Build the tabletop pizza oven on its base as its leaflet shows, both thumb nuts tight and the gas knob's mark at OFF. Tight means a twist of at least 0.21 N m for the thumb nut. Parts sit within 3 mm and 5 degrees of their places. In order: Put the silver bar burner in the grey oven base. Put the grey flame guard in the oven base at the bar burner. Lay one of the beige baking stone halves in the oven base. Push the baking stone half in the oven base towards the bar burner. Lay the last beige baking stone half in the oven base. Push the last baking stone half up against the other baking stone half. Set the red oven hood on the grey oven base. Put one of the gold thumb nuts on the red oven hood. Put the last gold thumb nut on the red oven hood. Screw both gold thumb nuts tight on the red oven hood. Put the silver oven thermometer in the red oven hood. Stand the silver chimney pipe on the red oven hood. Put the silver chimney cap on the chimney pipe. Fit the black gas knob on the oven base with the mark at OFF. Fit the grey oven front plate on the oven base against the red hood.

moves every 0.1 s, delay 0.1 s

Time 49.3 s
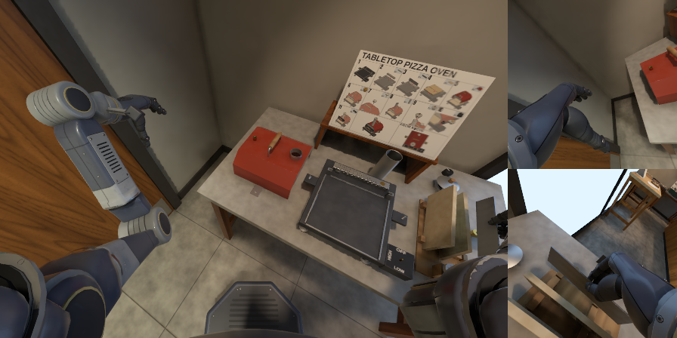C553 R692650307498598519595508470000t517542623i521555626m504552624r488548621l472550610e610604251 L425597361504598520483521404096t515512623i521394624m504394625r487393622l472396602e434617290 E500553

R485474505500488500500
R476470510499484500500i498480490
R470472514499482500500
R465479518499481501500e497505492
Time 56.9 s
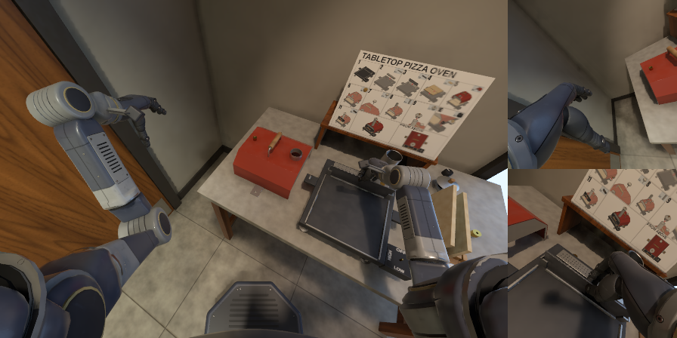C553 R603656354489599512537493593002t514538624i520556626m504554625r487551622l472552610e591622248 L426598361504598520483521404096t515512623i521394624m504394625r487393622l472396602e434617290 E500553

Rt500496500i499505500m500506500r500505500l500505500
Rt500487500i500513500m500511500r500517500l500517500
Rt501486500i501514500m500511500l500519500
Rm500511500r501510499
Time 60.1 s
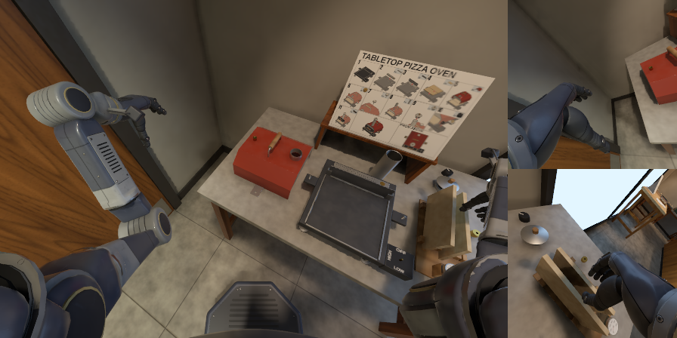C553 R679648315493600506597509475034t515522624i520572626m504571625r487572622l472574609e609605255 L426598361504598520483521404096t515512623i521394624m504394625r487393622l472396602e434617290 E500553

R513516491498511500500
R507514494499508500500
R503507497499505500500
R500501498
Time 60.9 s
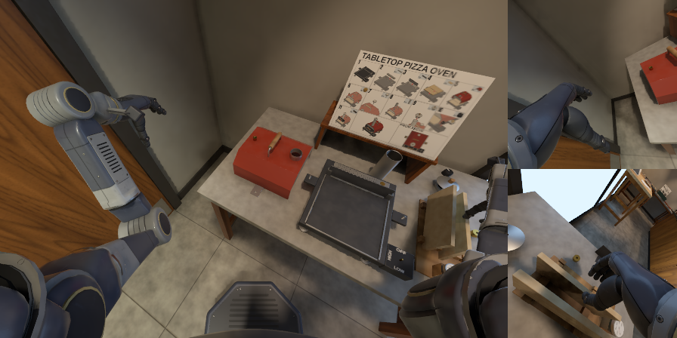C553 R684655312493600505592508462034t515522624i520572626m504571625r487572622l472574609e610603260 L426598361504598520483521404096t515512623i521394624m504394625r487393622l472396602e434617290 E500553

R497519502
R497522501
R497520500
R497511500
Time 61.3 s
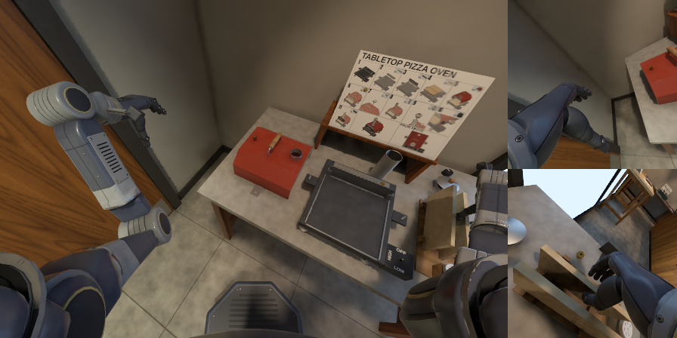C553 R683664313493600505592508462034t515522624i520572626m504571625r487572622l472574609e608604262 L426598361504598520483521404096t515512623i521394624m504394625r487393622l472396602e434617290 E500553

hold
hold
hold
Rt500505500i501493500m500495500r500495500l500495500
hold
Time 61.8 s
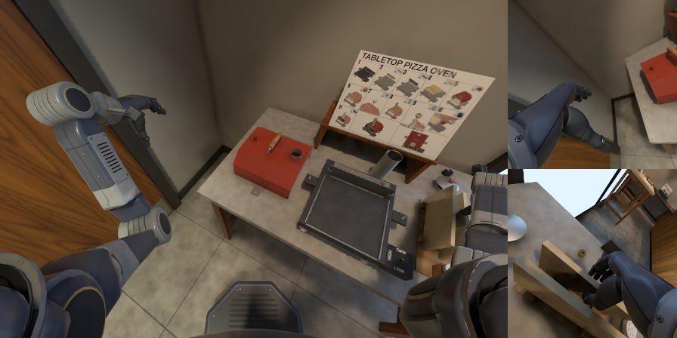C553 R682665313493600505592508462029t515525624i521568626m504569625r487569622l472571609e608604262 L426598361504598520483521404096t515512623i521394624m504394625r487393622l472396602e434617290 E500553

Rt500505500i500493499m500495500r500495500l500495500
Rt500504500i500493499m500495500r500495500l500495500
Rt500504500i500494500m500495500r500495500l500494500
Rt500504500m500495500r500494500l500494500
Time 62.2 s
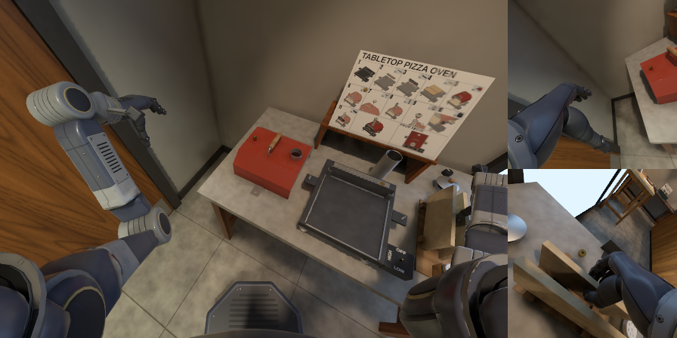C553 R682665313493600505592508462017t515529624i521560625m504563625r487563622l472564609e608604262 L426598361504598520483521404096t515512623i521394624m504394625r487393622l472396602e434617290 E500553

Rt500499500i500495500m500495500r500494500l500494500
Ri500494500m500495500r500494500l500494500
Ri500494500m500495500r500494500l500494500
Ri500494500m500495500r500494500l501494500
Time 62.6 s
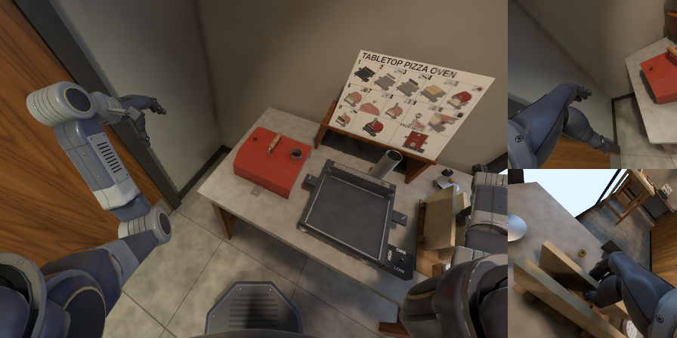C553 R682665313493600505592508462013t515528624i521555626m504557626r487556622l472557610e608604262 L426598361504598520483521404096t515512623i521394624m504394625r487393622l472396602e434617290 E500553

Ri500499500m500495500r500494500l501495500
Rm500495500
Rt501515497i499492497m500498499r500495500l500496500
Rt502525492i498485494m500496497
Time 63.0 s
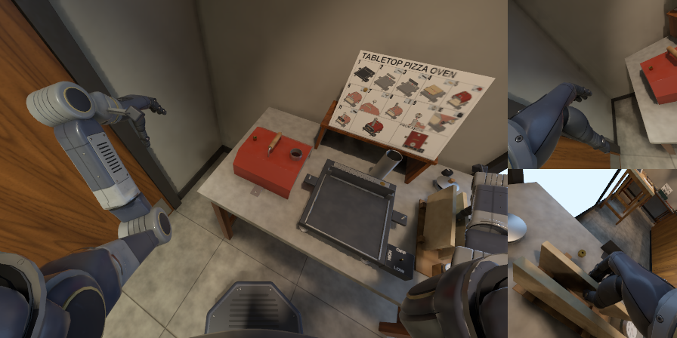C553 R682665313493600505592508462008t515530624i521554626m504553625r487550622l472552610e608604262 L426598361504598520483521404096t515512623i521394624m504394625r487393622l472396602e434617290 E500553

Rt503532487i498481491m501494495
R499498499t503530488r501494497
R499497499t503530488i499479491m501492496r502493496l500498500
hold
R499495499m500493497
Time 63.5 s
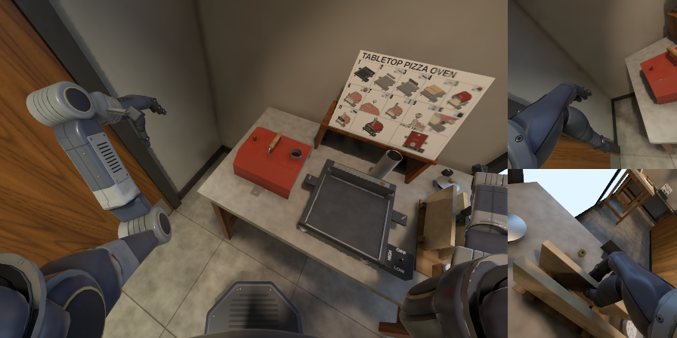C553 R682665313493600505592508462006t516531624i521553626m505551624r488549622l472549610e607604262 L426597361504598520483521404096t515512623i521394624m504394625r487393622l472396602e434617290 E500553

R499485499r501495498
R500473500500499499500
R501464499501495496500
R501460498502492494500
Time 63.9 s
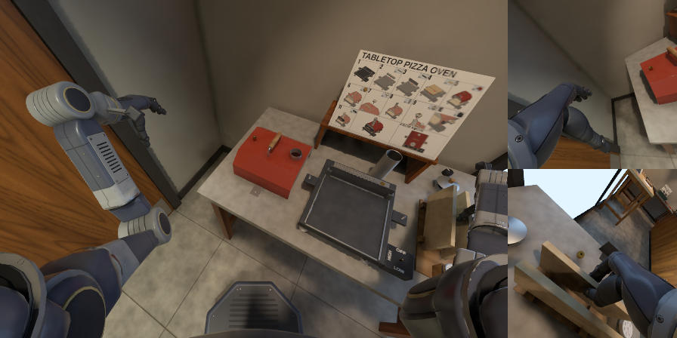C553 R682656313496600505594506466006t516531624i520553626m505551624r488548622l472548610e608605258 L425597361504598520483521404096t515512623i521394624m504394625r487393622l472396602e433617289 E500553

R502462497503489492500e502504479
R504465497503486490500e500505477
R503467497503486489500e498506478
R501466497503486489500
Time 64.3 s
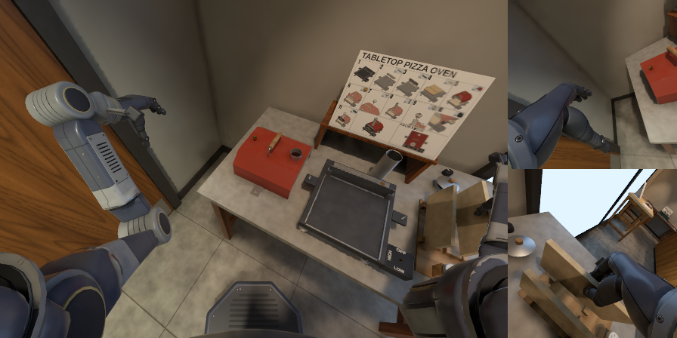C553 R685642312509599509598493484006t516531624i520553626m505551624r488548622l472548610e607608249 L425597361504598520483521404096t515512623i521394624m504394625r487393622l472396602e434617290 E500553

R495467496503485490500
R490467496504485490500t501531487i499478490m500495497
R483469496504486490500
R478472496503486489500
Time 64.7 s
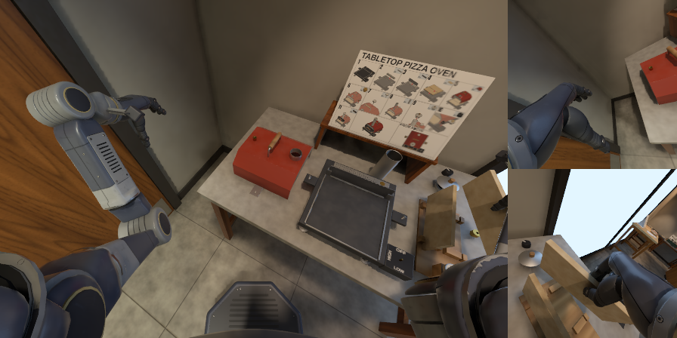C553 R681629311521596517597477505006t516531624i520553626m504551624r488548622l472548610e603613239 L425598361504598520483521404096t515512623i521394624m504394625r487393622l472396602e434617290 E500553

R474477497503485489500e476520485
R471481497504485490500e467525492
R470484496504486490500e461526498
R470486496503486489500e458524501
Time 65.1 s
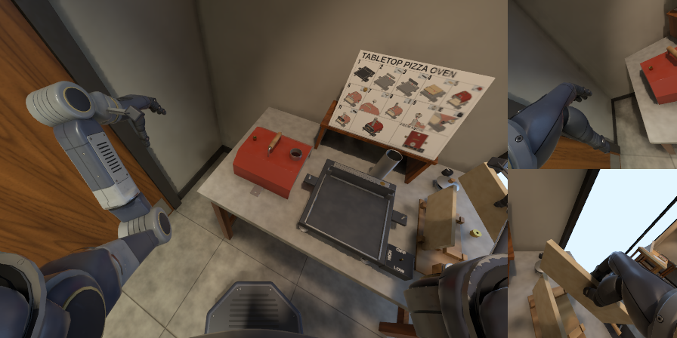C553 R671622311530592526590464523006t516531624i520553626m504551624r488548622l472548610e588623235 L425597361504598520483521404096t515512623i521394624m504394625r487393622l472396602e434617290 E500553

R469489496503486489500e455522503
R467492496504485490500e452519505
R466494495504485490500e451516507
R467495495503486489500t500530487m500495498e451512508
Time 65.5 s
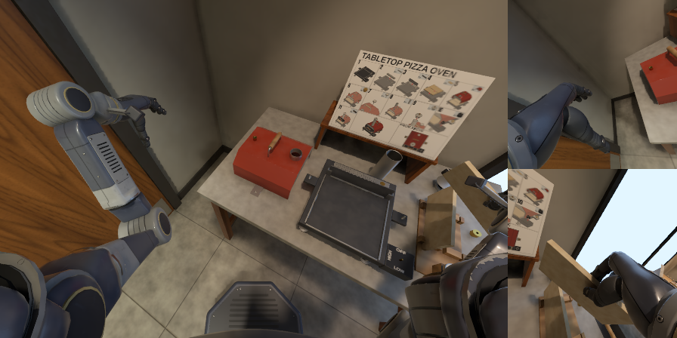C553 R656618309538584540574447541006t516532624i520553626m504551624r488548622l472548610e567632237 L426597361504598520483521404096t515512623i521394624m504394625r487393622l472396602e434617290 E500553

R467497495503486489500e452507509
R467499495503485489500e454503510
R468500494503485489500
R467501494503485490500
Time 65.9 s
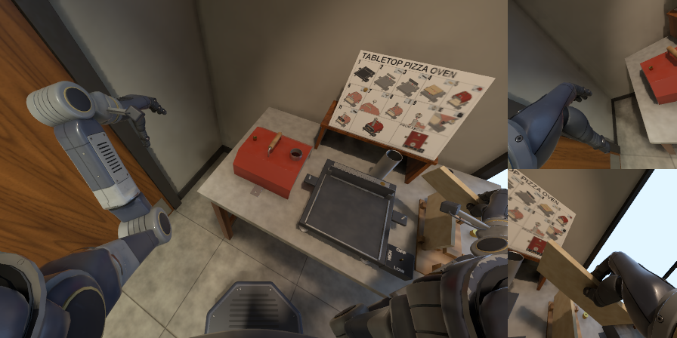C553 R644618308541576550557436551006t516532624i520553626m504551625r488548622l472548610e547634241 L426598361504598520483521404096t515512623i521394624m504394625r487393622l472396602e434617290 E500553

R468502493503485490500e467496504
R467502494503485489500e472495499
R464503496503484489500e473495498
R461504496504485490500e472493498
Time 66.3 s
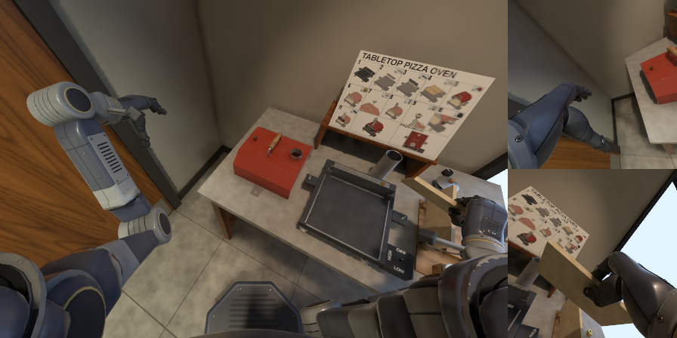C553 R629620306541566563530425559006t516532624i520553626m504551625r488548622l472548610e532632242 L426598361504598520483521404096t515512623i521394624m504394625r487393622l472396602e434617290 E500553

R454505495503489493500e462488494
R448506494502493496500
R447508494t499530488i499477490m501496498r501495497
R447510495
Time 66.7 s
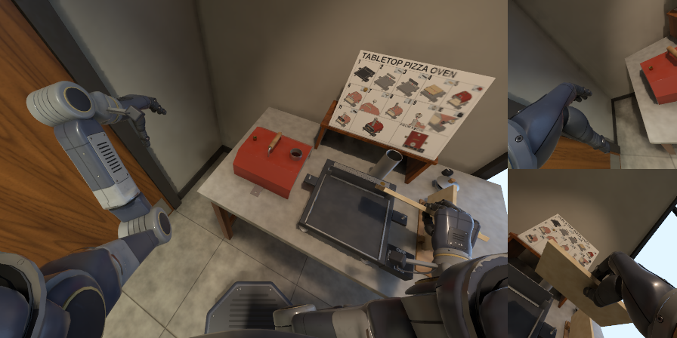C553 R611623304539561569519422559006t516532624i520553626m504551625r488548622l472548610e512623240 L426597361504598520483521404096t515512623i521394624m504394625r487393622l472396602e434617290 E500553

R449514495
R451518495t499531487i498480491m500496498e457460501
R453523496l501499499e464461504
R456526497e473466504
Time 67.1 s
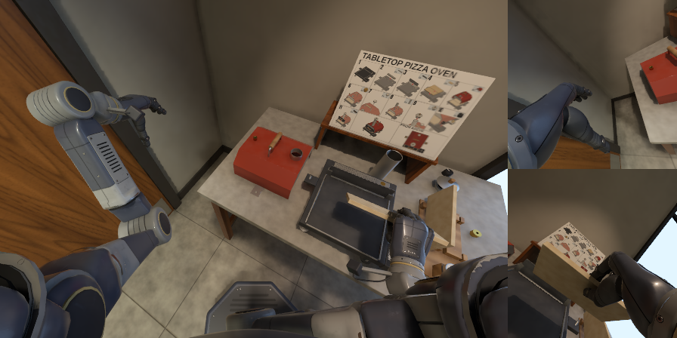C553 R590630301539562569519422559006t515530625i522552626m504551625r488549622l472549610e493605240 L426598361504598520483521404096t515512623i521394624m504394625r487393622l472396602e434617290 E500553

R463529498e483476504
R471529498
R480525498
R488519498
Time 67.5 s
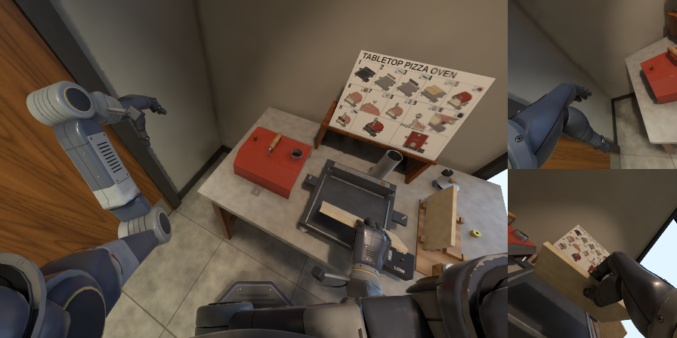C553 R574645301538561569519422559006t515530625i522552626m504551625r488549622l472549609e488598242 L426598361504598520483521404096t515512623i521394624m504394625r487393622l472396602e435617290 E500553

R495509498
hold
Ri497482492m500498499
hold
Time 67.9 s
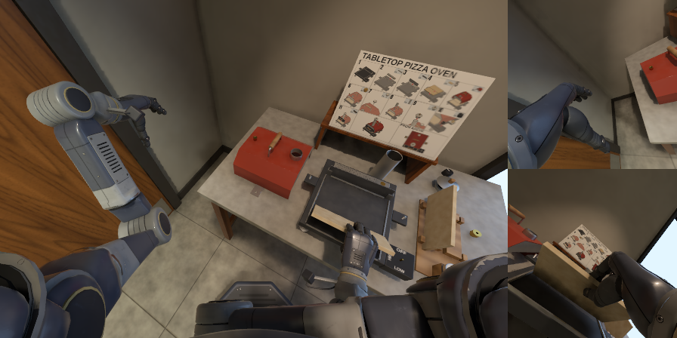C553 R573648300538561569518422559006t515530625i522552626m504551625r488549622l472549609e488598242 L426598361504598520483521404096t515512623i521394624m504394625r487393622l472396602e435617290 E500553

R500499499
hold
R501498499500499499500
R502496500499498498500
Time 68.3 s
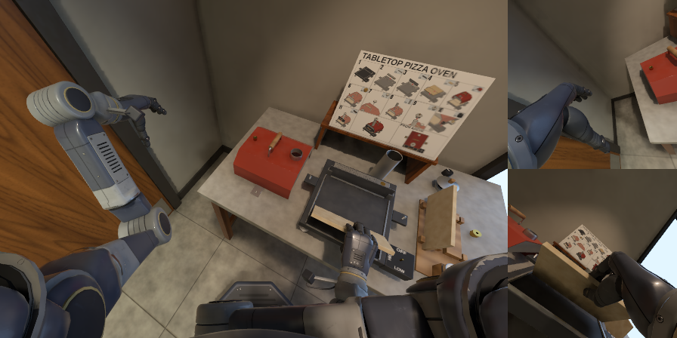C553 R573648301538562569518422560006t515530625i523551626m504551625r488549622l473549609e488599242 L426598361504598520483521404096t515512623i521394624m504394625r487393622l472396602e435617290 E500553

R501498500499498499500
R498501500
R497501500
R497500500
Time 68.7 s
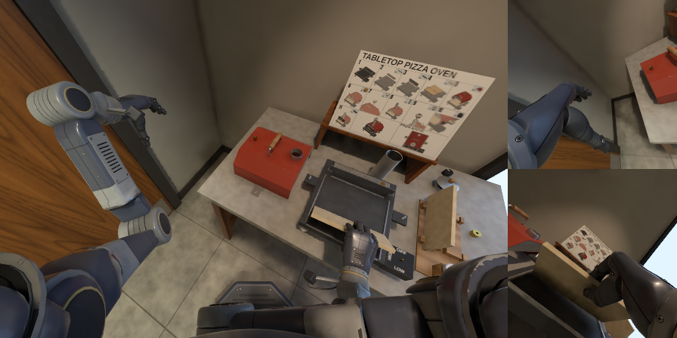C553 R572648301537562569516423561006t515530625i523551626m504551625r488549622l473549609e488599241 L426598361504598520483521404096t515512623i521394624m504394625r487393622l472396602e434617290 E500553

R498500499502500500500
R499502497503500502500
R500504496504500502500t501532486l501499499
R501505496504500501500
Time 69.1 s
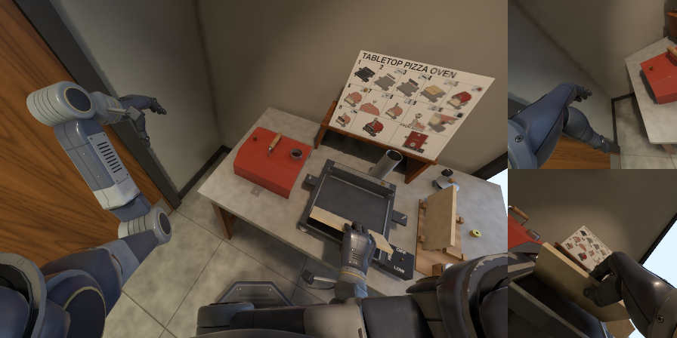C553 R572650301536561571518421558006t515530625i523551626m504551625r488549622l473549609e489600242 L426598361504598520483521404096t515512623i521394624m504394625r487393622l472396602e434617290 E500553

R498508494506499498500
R495512491508500495500
R493514490510500494500
R494514491511500494500
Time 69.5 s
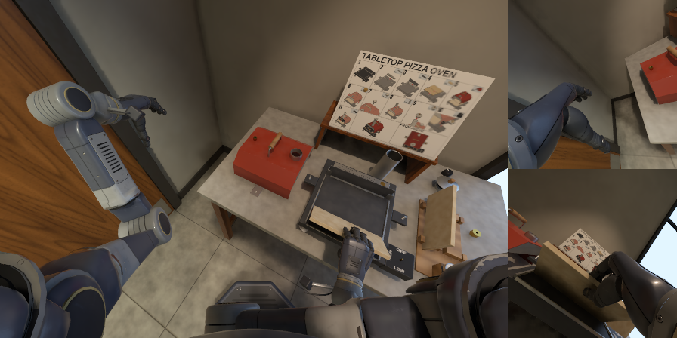C553 R571653298539552576514415551006t516530624i523552626m504551625r488548622l473548608e492605242 L426598361504598520483521404096t515512623i521394624m504394625r487393622l472396602e434617290 E500553

R495513492510500494500
R496513493510500494500i496481491r501496498l500501500
R497512493510500494500
R497512494510500493500
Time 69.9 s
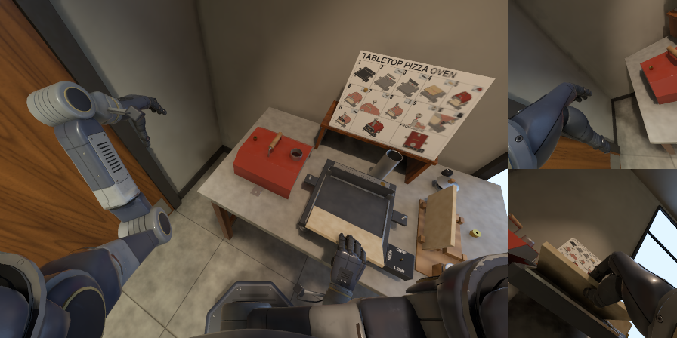C553 R569659295544533584505406534006t515530624i522552626m504551625r488548622l473549608e499612242 L426598361504598520483521404096t515512623i521394624m504394625r487393622l472396602e435617290 E500553

R498513495510500493500
R498513496510500494500
R499512497509500495500
R499510498508500496500
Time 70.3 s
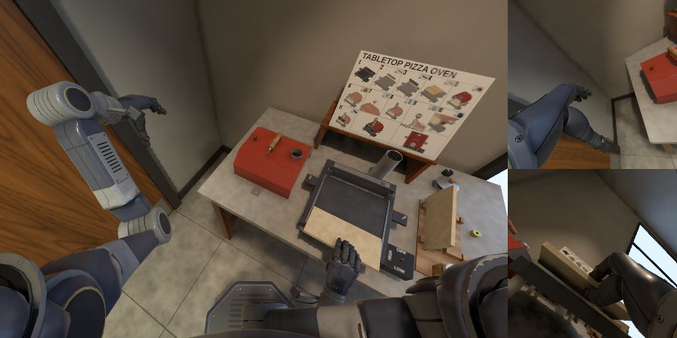C553 R568663294547517587496402521006t515530624i522552626m504551625r488548621l473549608e508620242 L426598361504598520483521404096t515512623i521394624m504394625r487393622l472396602e435617290 E500553

R500507498505500497500
Ri497480491m500499500
hold
hold
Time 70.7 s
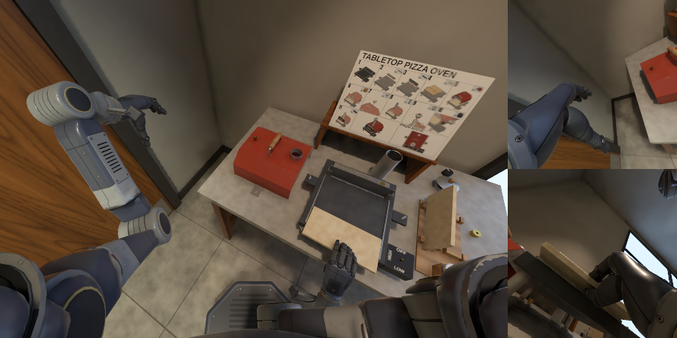C553 R568666293547509588493401514006t515530624i522552626m504551625r488548621l473549608e512623242 L426598361504598520483521404096t515512623i521394624m504394625r487393622l472396602e435617290 E500553

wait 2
R500501499t500523492i498486494r500498499
Rt500507499i499496499m500499500r500499500
Rt500499500i500501500m500501500r500501500l500501500
Rt500498500i500502500m500502500r500502500l500503500
Rt500497499i500506501m500504499r500504500l500504500
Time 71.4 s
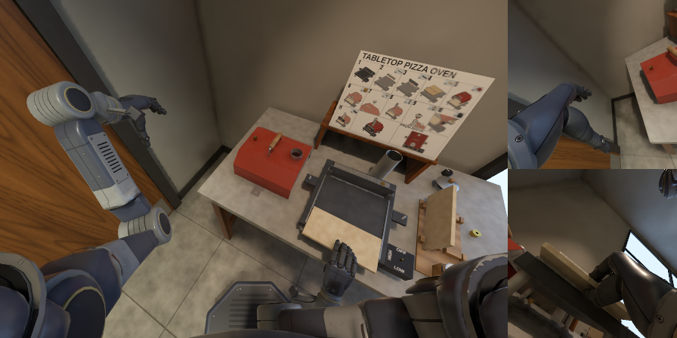C553 R568666293547509588493401514009t515528625i522553626m504553625r488550622l473550608e512623242 L426598361504598520483521404096t515512623i521394624m504394625r487393622l472396602e435617290 E500553

Rt500496500i499501499m500506500r500505500l499506500
Rt500490500i500519499m500514500r500517500l499517501
Rt500492500i500522497r500514500l499517501
Rt500497500i500520497m500512500
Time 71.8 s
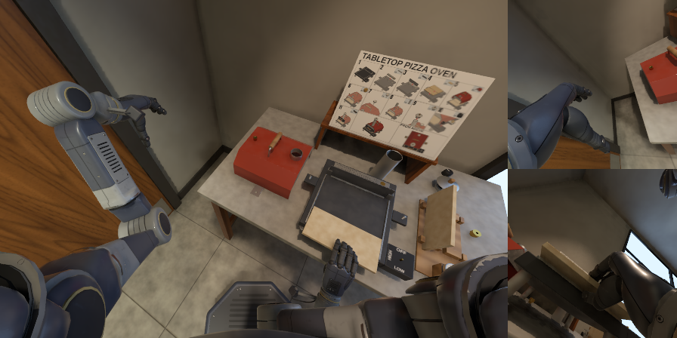C553 R568666293547510588493401515030t515520624i521566626m504565625r488564622l472566609e512623242 L426598361504598520483521404096t515512623i521394624m504394625r487393622l472396602e435617290 E500553

Rt500502500i500507499r500508500l500508500
Ri500499501
Ri500496501
R500499499499500501500
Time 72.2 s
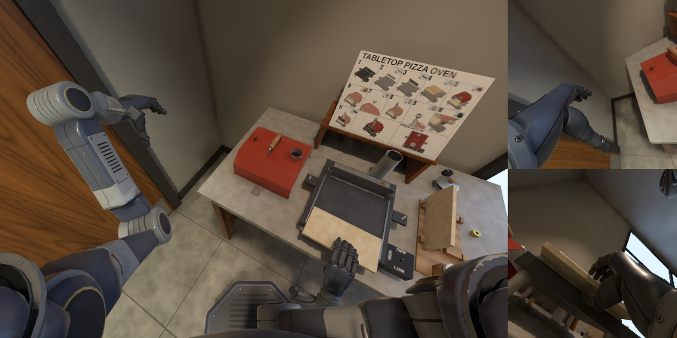C553 R568666293547510588493401515035t515522624i521573625m504571625r488571622l472573609e512623242 L426598361504598520483521404096t515512623i521394624m504394625r487393622l472396602e435617290 E500553

R499497496496501505500
R498495492493502509500
R496493490491502512500
R495493489489503513500
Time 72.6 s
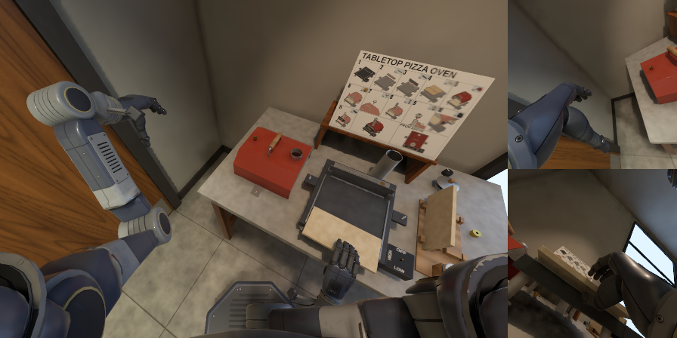C553 R566664290546527584508404527034t515522624i521571625m504571625r488572622l472573609e504616242 L426598361504598520483521404096t515512623i521394624m504394625r487393622l472396602e435617290 E500553

R496493490488503513500
R498494493488502512500
R500495498487502511500
R502496502485501510500
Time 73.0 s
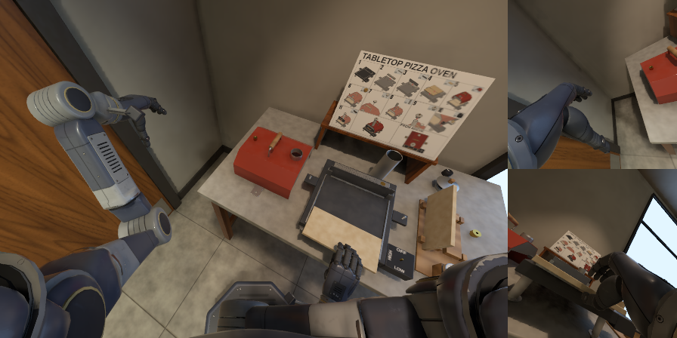C553 R565663288542549576524413542034t515522625i521571625m504571625r488572622l472573609e493605243 L426598361504598520483521404096t515512623i521394624m504394625r487393622l472396602e435617290 E500553

R503497503484500509500
R504497503485500508500
R504497504485500508500
R504498506486500508500
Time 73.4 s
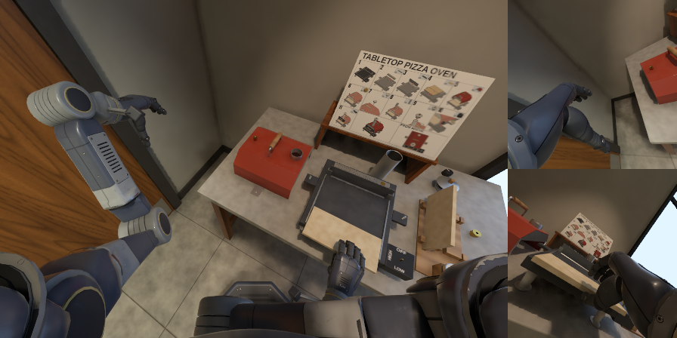C553 R566662289534571562535429562034t515522625i521571625m504571625r488572622l472573609e487596243 L426598361504598520483521404096t515512623i521394624m504394625r487393622l472396602e435617290 E500553

R507498510488500507500
R509498514490500506500
R511498516493500504500t500502500
R513499517495501503500t500504500e504507490
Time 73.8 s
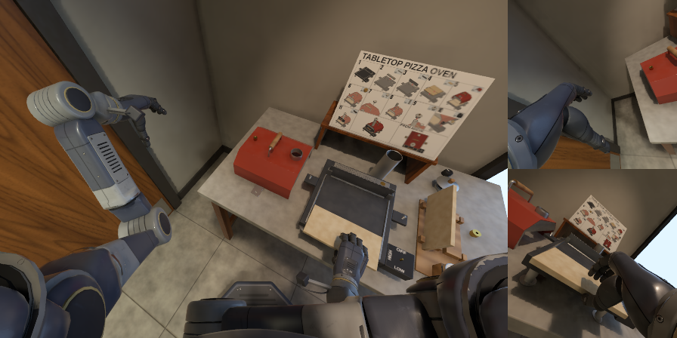C553 R570662295527583549541445572038t515518625i521571625m504571625r488572622l472573609e486594243 L426598361504598520483521404096t515512623i521394624m504394625r487393622l472396602e435617290 E500553

R512499517496501502500t500505499e506510484
R510499517496500502500t500507499e507510490
R510501517496500502500
R510503517496500502500t501508499
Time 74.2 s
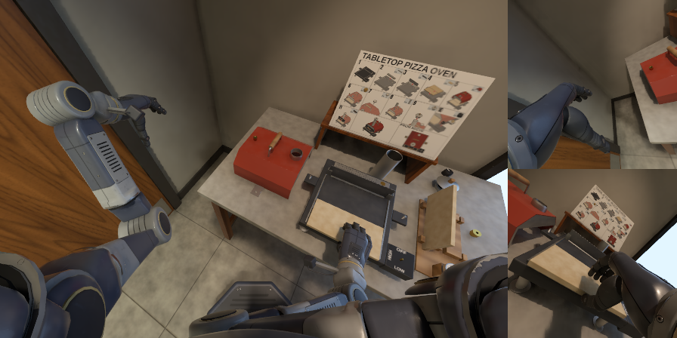C553 R574662302524587543543450575037t514519625i521571625m504571625r488572622l472573609e488599239 L426598361504598520483521404096t515512623i521394624m504394625r487393622l472396602e435617290 E500553

R510503517497500502500t501507499
R513506520498500502500t502513499e512518504
R515509523498499502500t502519499e515521500
R515511525499499501500t503526498e516522499
